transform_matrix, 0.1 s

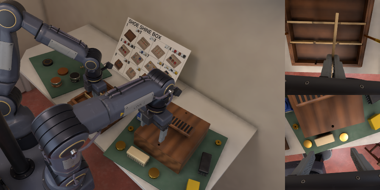R 333 -334 1124, 0 0 -100, -10 -100 0, 80. L 370 18 1001, 0 1 -100, -10 -100 -1, 4. Base. Camera -108 -627 1825, 55 44 -71, 66 -75 5
right matrix: 0.995 -0.098 -0.002 0.333 -0.098 -0.995 0.003 -0.334 -0.002 -0.002 -1.000 1.124; gripper: 0.080
left matrix: 0.995 -0.099 0.002 0.370 -0.099 -0.995 0.010 0.018 0.001 -0.010 -1.000 1.001; gripper: 0.004
base: 0.000 0.000 0.000

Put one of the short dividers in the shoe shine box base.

right matrix: 0.995 -0.098 -0.002 0.332 -0.098 -0.995 0.003 -0.334 -0.002 -0.002 -1.000 1.124
left matrix: 0.999 -0.047 0.000 0.363 -0.047 -0.999 0.002 0.006 0.000 -0.002 -1.000 0.979; gripper: 0.000
